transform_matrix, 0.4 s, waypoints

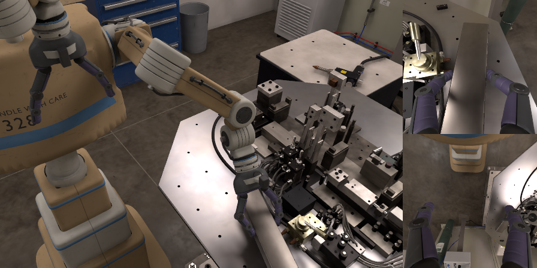R 281 41 388, 0 0 -100, 0 100 0, 126, tips 0 -74 146, 0 74 147. L 565 335 58, 66 -11 -74, -17 -99 0, 54, tips 0 36 146, 0 -35 146. Camera 854 -59 792, -60 42 -68, 57 82 0
right matrix: -1.000 0.000 -0.002 0.281 0.000 1.000 -0.002 0.041 0.002 -0.002 -1.000 0.388; gripper: 0.126; thumb: 0.000 -0.074 0.146; index: 0.000 0.074 0.147
left matrix: 0.728 -0.169 0.665 0.565 -0.127 -0.986 -0.112 0.335 0.674 -0.003 -0.739 0.058; gripper: 0.054; thumb: 0.000 0.036 0.146; index: 0.000 -0.035 0.146

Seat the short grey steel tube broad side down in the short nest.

right matrix: -1.000 0.000 -0.001 0.281 0.000 1.000 -0.001 0.041 0.001 -0.001 -1.000 0.387
left matrix: 0.728 -0.169 0.665 0.564 -0.127 -0.986 -0.112 0.335 0.674 -0.002 -0.739 0.070; gripper: 0.039; thumb: 0.000 0.010 0.138; index: 0.000 0.003 0.133
